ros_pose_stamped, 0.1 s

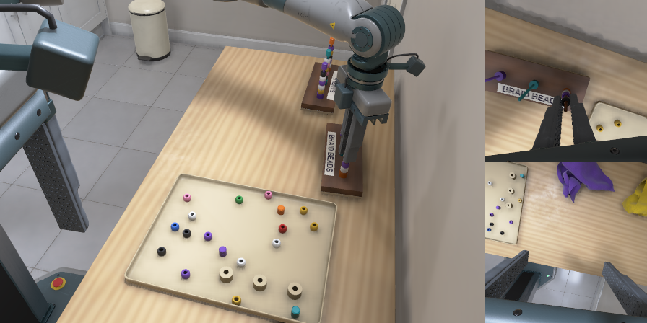R 479 -312 369, 0 0 -100, 0 -100 0, 128. L 760 224 89, 0 1 -100, 39 -92 -1, 14. Base. Camera 669 -450 655, -13 72 -68, 98 18 0
right_pose: {position: {x: 0.4793, y: -0.3121, z: 0.3688}, orientation: {x: -1.000, y: 0.000, z: 0.001, w: 0.000}}
right_gripper: {position: 0.1280}
left_pose: {position: {x: 0.7596, y: 0.2236, z: 0.0894}, orientation: {x: -0.980, y: -0.197, z: 0.001, w: 0.003}}
left_gripper: {position: 0.0145}
base: {forward: 0.0000, left: 0.0000, turn_left: 0.000}

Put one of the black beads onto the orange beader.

right_pose: {position: {x: 0.4792, y: -0.3121, z: 0.3688}, orientation: {x: -1.000, y: 0.000, z: 0.002, w: 0.000}}
left_pose: {position: {x: 0.7599, y: 0.2230, z: 0.0763}, orientation: {x: -0.980, y: -0.197, z: 0.002, w: -0.001}}
left_gripper: {position: 0.0295}
base: {forward: -0.0001, left: 0.0000, turn_left: 0.000}
